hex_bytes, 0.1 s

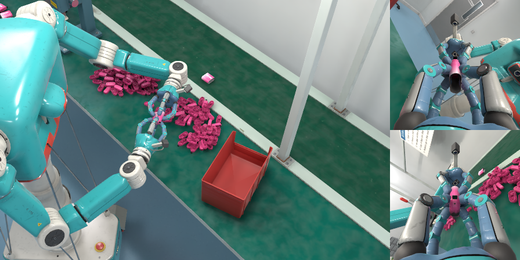R -92 1218 1029, 28 -3 96, -15 99 8, 21, tips 0 -17 122, 17 0 122, 0 17 123, -18 0 123. L -82 1216 1058, -29 3 -96, 16 -98 -7, 21, tips 0 17 122, 16 0 122, 0 -17 122, -19 0 121. Camera 1376, 3 77 63, 100 -3 0

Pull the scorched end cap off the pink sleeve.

800800800800800800E5E80078C82789A8008408008A7840759800840800800800800800800F3E800800800800800800800800800800800800
